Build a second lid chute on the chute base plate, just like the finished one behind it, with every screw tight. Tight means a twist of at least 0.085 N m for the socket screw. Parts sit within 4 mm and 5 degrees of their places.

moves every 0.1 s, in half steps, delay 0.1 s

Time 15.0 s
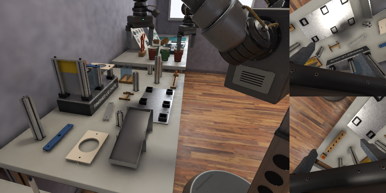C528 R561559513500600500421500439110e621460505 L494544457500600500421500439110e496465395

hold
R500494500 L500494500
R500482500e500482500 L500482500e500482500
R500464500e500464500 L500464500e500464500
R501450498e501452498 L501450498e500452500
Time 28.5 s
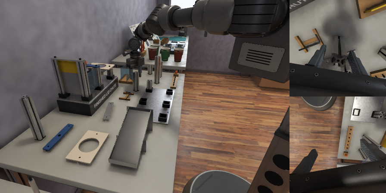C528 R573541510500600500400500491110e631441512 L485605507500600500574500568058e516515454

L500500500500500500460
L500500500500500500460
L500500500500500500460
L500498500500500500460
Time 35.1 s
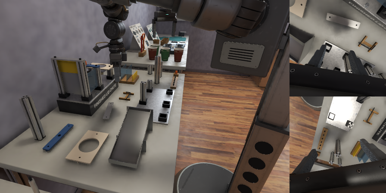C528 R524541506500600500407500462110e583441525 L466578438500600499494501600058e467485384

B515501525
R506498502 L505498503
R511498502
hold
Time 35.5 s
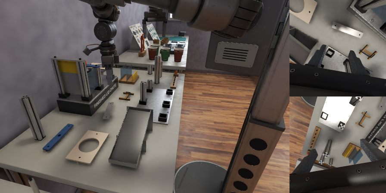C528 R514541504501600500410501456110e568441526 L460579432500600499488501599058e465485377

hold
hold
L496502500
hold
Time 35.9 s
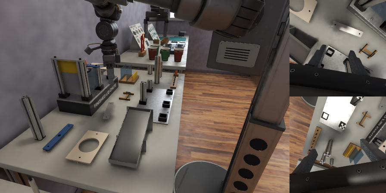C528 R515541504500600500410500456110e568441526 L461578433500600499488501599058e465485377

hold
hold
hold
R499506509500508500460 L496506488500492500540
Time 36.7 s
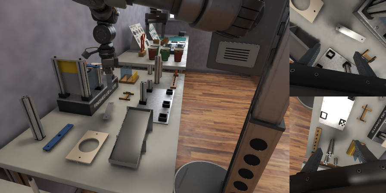C528 R515543508500600500404500471074e568444530 L459582426500600499474501597092e464487373

R495540571500566500500e498550556 L474556417500446500500
R494548584500578500500e501564565 L472562409500442500500
R493552593500588500500 L472564409500442500500
R495556597502592501500 L472564409500442500500
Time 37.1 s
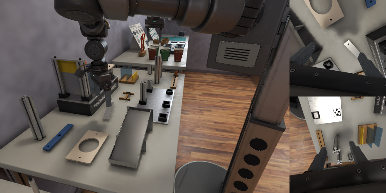C528 R514552524500600500402500521058e568455542 L454593409500600499439501580110e465496358

R495556597502592501500e507572556 L474560410502442501500
R495556597500592500500e506578554 L474560410502444501500
R495556597500592500500e506568542 L474558415500446500500
R495558597502590501500 L478552427500454500500
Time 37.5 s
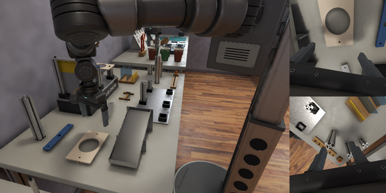C528 R513564544500600499437501577058e569469553 L448606390500600500413500548110e468505344

R495560594502588501500 L483542442500462500500
R495568589502584501500 L487530456499472502500
R495574582502578501500 L491516473499482502500
R496582578502574501500 L496508488
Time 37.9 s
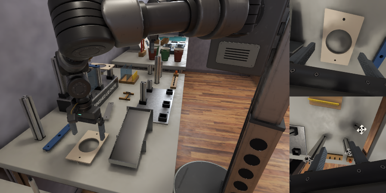C528 R512577563500600500494500600058e569483559 L445614379500600500403500525110e471510337

R495584575502570501500 L499502497500498500500
R494582569502566501500 L500500500
R495574563502560501500
R495562553502550501500
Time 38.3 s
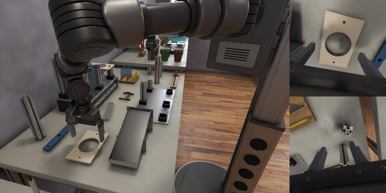C528 R511594578501600500543500590058e566499560 L444615378500600500403500523110e471511336

R495550542502540501500
R493534529502528501500
R497522519502518501500
hold
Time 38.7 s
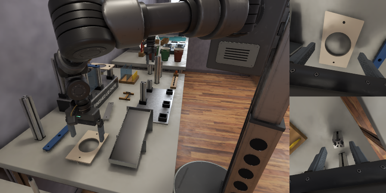C528 R511604586500600500565500576058e561511555 L444615378500600500403500523110e471511336

hold
R498500499500500500500
hold
hold
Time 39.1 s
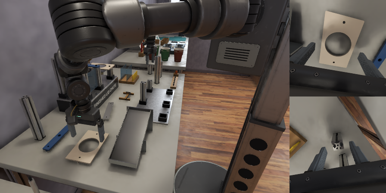C528 R510605587500600500567500574058e560513554 L445615378500600500403500523110e471511336

R500516500 L500514500
R503532499499502502500 L500528500e495510511
R503546499 L500540500e497514512
R501548503 L499544502502500501500e496518514
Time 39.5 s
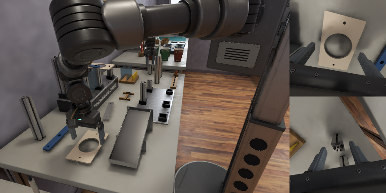C528 R511609587500600500567500574058e559516553 L444619378500600500403500523110e471512337

R500544500 L500540500e499522509
R501534498 L498530499
R500518500 L501514498
L502504501
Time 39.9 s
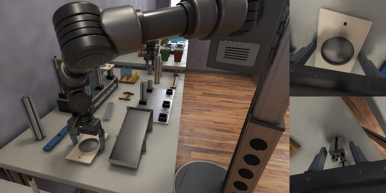C528 R511617587500600500567500574058e557523550 L444626378500600500403500523110e470516339

hold
R500500500500500500460 L500498500500500500460
R500500500500500500460 L500500500500500500460
R500500500500500500460 L500500500500500500460
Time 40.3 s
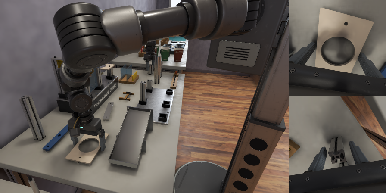C528 R511617587500600500567500574058e557524549 L444626378500600500403500523110e470516339

R500500500 L500500500500500500460
R500500500500500500460 L500498500500500500490
R500500500500500500470 L500498500500500500490
L500500500500500500490
hold
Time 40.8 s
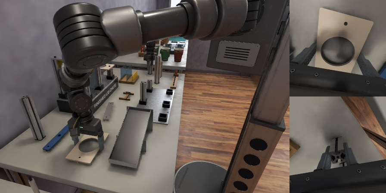C528 R511618587500600500567500574030e557525549 L444626378500600500403500523099e470516339

hold
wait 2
R499480497
R498458492
R493438477500496500500
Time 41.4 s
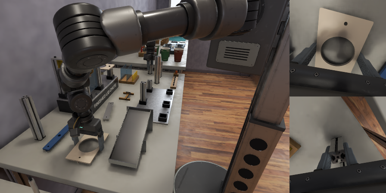C528 R510615587500600500567500574030e557523549 L444626378500600500403500523099e470516339

R488432452500494500500
R481442426500490500500
R475456406500488500500
R477468395498486499500
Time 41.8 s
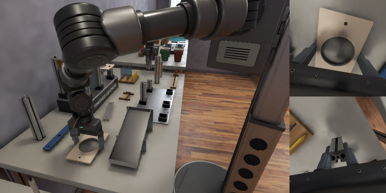C528 R507603575499600500563500577030e561511556 L444626378500600500403500523099e470516340

R480468393498486499500
R489468394500486500500
R497468394500486500500e493468493
R504470396498484499500
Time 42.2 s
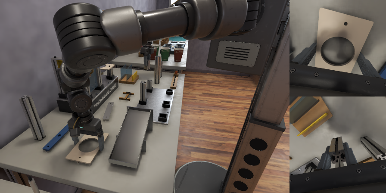C528 R504597553499600501555500583030e561504556 L444626378500600500403500523099e470516339

R511472400498484499500
R514478419498488499500
R518488438498492499500
R524500440498490499500
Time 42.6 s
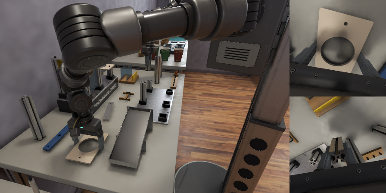C528 R506591535500600500547500588030e559500554 L444626378500600500403500523099e470516339

R536510433500488500500
R546518420500486500500
R555520414500486500500e489500488
R564526415498486499500e485492483
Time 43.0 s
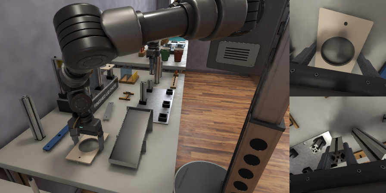C528 R514594520499600500539500592030e559501554 L444626378500600500403500523099e470517339

R572530420498486499500
R576534425498486499500
R576534430498486499500
R570532438501488498500
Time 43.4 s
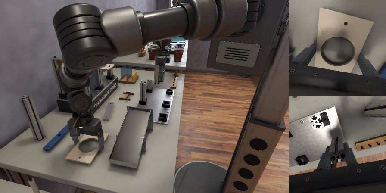C528 R528600503499600500530500595030e556502551 L444626378500600500403500523099e470517339

R559528448501490498500
R540526464
R522522481
R509514494500498500500
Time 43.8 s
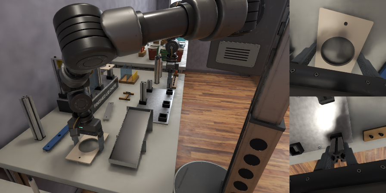C528 R539606494500600501524499597030e552509546 L444626378500600500403500523099e470517339

hold
hold
hold
R498508499
R497518501497502501500
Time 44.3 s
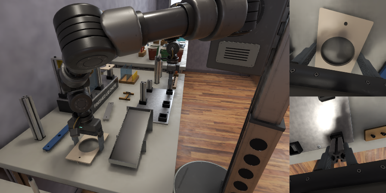C528 R539607493500600501523499597030e551511546 L444626378500600500403500523099e470517339

R498522499
R500522500
R500520500502500501500
R500520500
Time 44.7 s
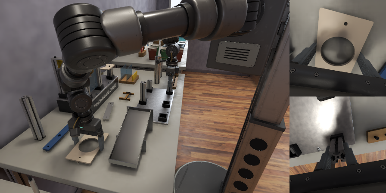C528 R539612493500600499524501597030e552514546 L444626378500600500403500523099e470517339

R500518500
R500514500
hold
hold
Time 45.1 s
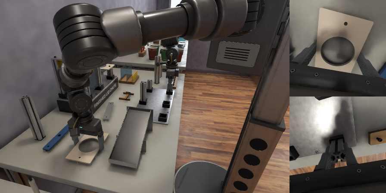C528 R539615493500600500524500597030e552517545 L444626378500600500403500523099e470517339

R500504500500500500528
hold
hold
hold
hold
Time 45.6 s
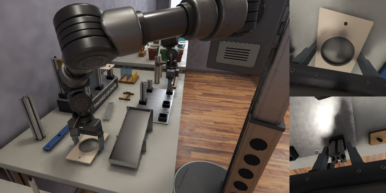C528 R539616493500600500524500597052e552518545 L444626378500600500403500523099e470517339

hold
R500496500 L500496500
R500478500e496474500 L502480501
R502456501 L503458507500502500500
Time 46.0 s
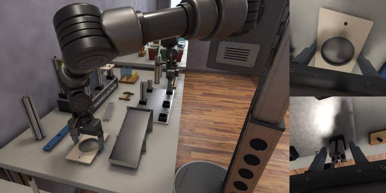C528 R539615493500600500524500597058e552518545 L444626378500600500403500523099e470516339

R502438504 L509440523500508500500
R504432509 L516430541500514500500
R509446534500504500500 L525436568500522500500e486462529
R516468560498508499500 L532450587498528499500
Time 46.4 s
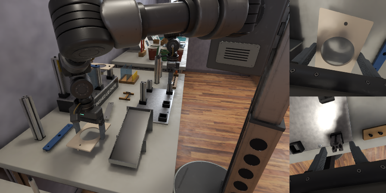C528 R539602495500600500524500597058e552508546 L446614384500600501405499530099e470511338

R521482587498510499500 L538458597498530499500
R521484606500510500500 L538458600500532500500
R516484612500510500500 L542460595500532500500
R510482611500512500500 L544460592500532500500e484474577
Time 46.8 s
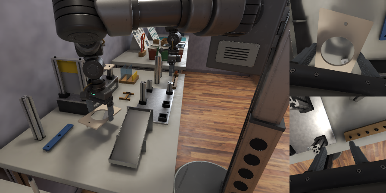C528 R543598513500600500531500595058e565502560 L454605404500600500413500550099e466506350

R502482613500514500500e582476550 L545460593500532500500e487470580
R493482612501512498500 L546460591500532500500e491472582
R481482611501512498500 L548460592501534498500e494470584
R475484610500512500500 L549462590499534497500e498474589
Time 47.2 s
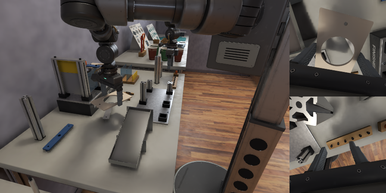C528 R543595536500600500539500592058e583498570 L464597423499600500427499569099e463500366

R467484607502512501500 L550460589500532500500e504474588
R462486604502512501500 L553464588500532500500e508476588
R457488598502512501500 L556472588500534500500
R456492588502510501500 L559482590500534500500
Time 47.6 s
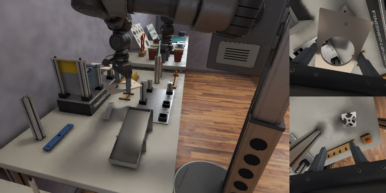C528 R536592559500600499547501588058e589496573 L474589441500600500446500584099e464495385

R464498565502508501500 L565492588500534500500
R476502542 L566498587501534498500
R489502521500502500500 L570500584501534498500e535498598
L572500584500534500500
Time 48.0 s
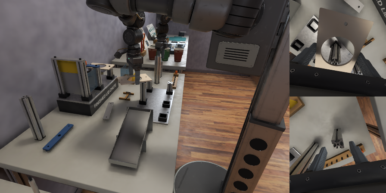C528 R529591571500600500551501586058e586496572 L488588460500600500468500595099e468494405

L572498584502534501500
L573502582502536501500
L571510578500534500500
L572522577500534500500
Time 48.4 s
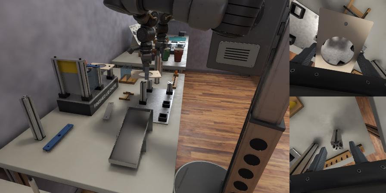C528 R529591571500600499552501586058e585496572 L503588477500600500493500600099e477494424

L570536573502532501500e563524583
L569546567503530499500e563530573
L562546559503526499500
L549542546500520500500
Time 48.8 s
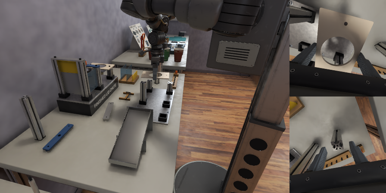C528 R529592571500600500552501586058e585496572 L517596492500600500516500599099e490498442

L533532530500514500500
L516528515
R499500497 L506516506
hold
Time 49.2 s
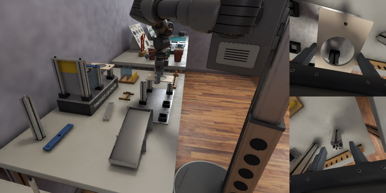C528 R529591571500600499552501586058e585496572 L523603497500600500524500597099e498504449

L498500499502500501500
hold
L501498498
hold
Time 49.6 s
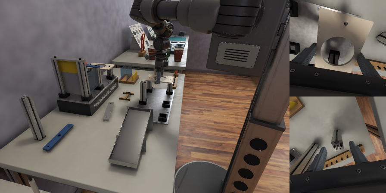C528 R529591571500600500552501586058e585497572 L523603497500600500524500597099e498505449

R500502500 L500500500
R501516498503500499500 L500506500498500499500
R501532498 L501512498
R501546498 L501514498
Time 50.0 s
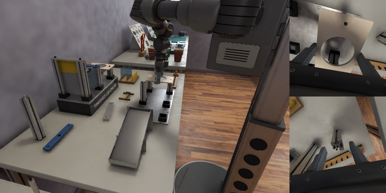C528 R529593571500600501552499586058e585497572 L523604497500600500524500597099e498505450

R500550500 L500514500
R500544500 L500514500
R500534500 L501512498
R501518498500502500500 L501506498
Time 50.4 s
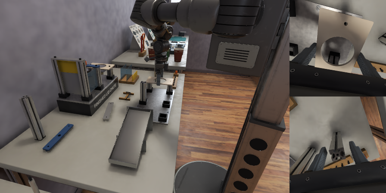C528 R529603571500600501552499586058e583503571 L523607497500600500524500597099e499507450

hold
R498500499
R500500500500500500460
R500500500500500500460
R501500498500500500460
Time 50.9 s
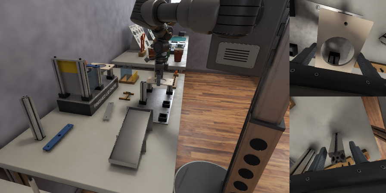C528 R529605571500600501552499585058e583505571 L523607497500600500524500597099e499508450

R500500500500500500460
R500500500500500500460
hold
hold
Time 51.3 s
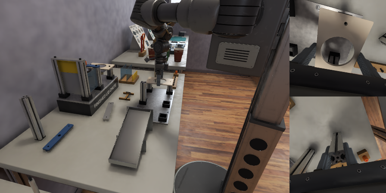C528 R529605571500600501552499585030e583505571 L523607497500600500524500597099e499508450

hold
L500502500500500500511
hold
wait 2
R501488498 L500490500
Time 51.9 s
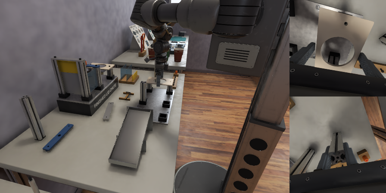C528 R529605571500600501552499585030e583505571 L523608497500600500524500597110e499508450

R500468496 L501472498
R504444483500498500500e511458505 L498450499
R509424463500496500500e512448503 L495436497
R518422438500496500500e515448502 L480434487
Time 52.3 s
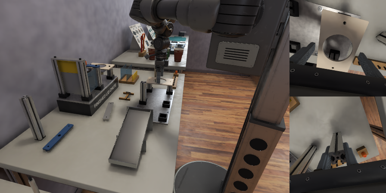C528 R530597569500600501552499586030e584501571 L523601497500600500524500597110e498504449

R525434416500494500500 L458448473
R524446402498492499500 L434456463
R522454398498492499500 L421458457
R521464392498492499500 L412458451
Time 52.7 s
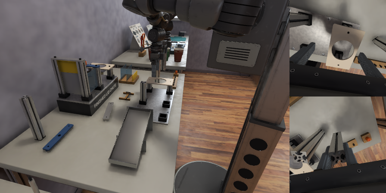C528 R535584552500600501548500588030e587492572 L514590492500600500524500597110e492495443

R521474388498492499500e466468476 L412456451
R518482386500492500500e448460462 L414456453
R514488385501492498500e436466455 L414458453
R510492383498490499500e433482453 L412458451
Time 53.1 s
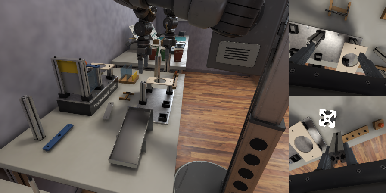C528 R538579529499600501543499590030e581485567 L495581482500600500524500597110e482488429

R506494383498490499500 L412458451
R500496384498492499500 L414456453e480462442
R495498385498492499500 L414456453
R490498385498490499500 L416458454
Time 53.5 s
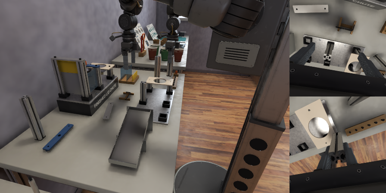C528 R539578505500600501537499593030e565482556 L477572472501600500524500597110e476481416

R489500384500490500500 L422460455
R485504386500492500500e426500403 L435468464
R484508388500492500500e433504401 L452476474
R480520393499492502500e440518400 L474486486
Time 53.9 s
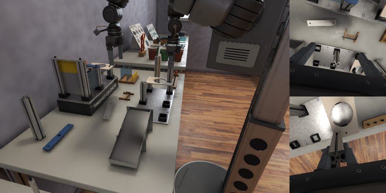C528 R536578482500600501531499595030e549483537 L462565464501600500524500597110e473476407

R479538399499492502500e445534404
R478550408497494501500
R479556421498494499500
R484552440500496500500 L500502500
